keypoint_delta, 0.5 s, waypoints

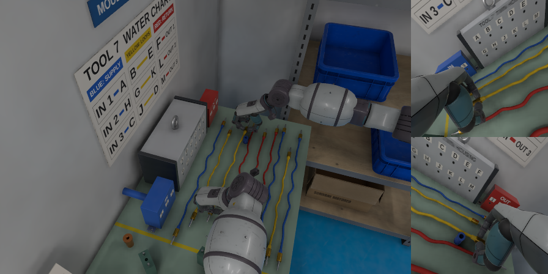R 165 940 925, -1 100 0, -91 -1 41, 4, tips 24 35 134, 28 64 136, 9 55 79. L 15 939 524, 0 100 0, 94 0 -34, 2, tips 24 -41 133, 27 -72 135, 9 -56 78. Base. Camera 961, 0 73 68, 100 0 0

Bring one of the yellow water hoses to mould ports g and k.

R500500525496500502504500498t500503498i502492495m500500500 L510505521496500499504500497t501494498i501506497m500500500 B499500500
